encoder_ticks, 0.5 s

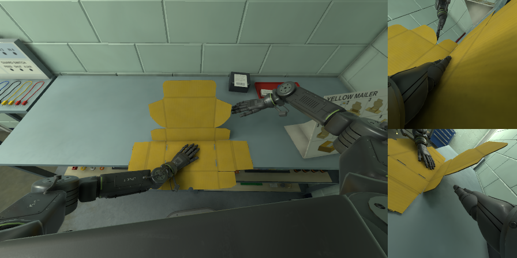R joints 53 54 -69 63 119 -61 -83, 537 -332 886, 2 8 -100, 31 95 8, 25, tips 47 87 62, 23 121 81, 4 129 86, -15 122 82, -33 103 72. L joints 36 32 -99 91 -53 -27 104, 393 -15 754, 29 -33 -90, -60 67 -44, 25, tips 47 -87 63, 22 -121 81, 4 -129 85, -15 -122 82, -33 -103 71. Torso joints 801. Base. Head -7 56. Camera 121 -9 1459, 55 -7 -83, -12 -99 0
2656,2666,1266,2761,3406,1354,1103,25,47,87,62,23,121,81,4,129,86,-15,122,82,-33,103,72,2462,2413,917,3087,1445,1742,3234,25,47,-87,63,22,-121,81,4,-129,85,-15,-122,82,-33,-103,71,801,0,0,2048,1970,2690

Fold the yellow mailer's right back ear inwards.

2519,2856,1252,3028,3449,1540,1141,24,47,87,62,23,120,81,3,128,86,-15,122,82,-33,103,72,2474,2400,897,3067,1493,1745,3210,10,48,-86,64,22,-113,89,5,-118,96,-14,-113,90,-33,-103,71,801,0,0,2048,1970,2689
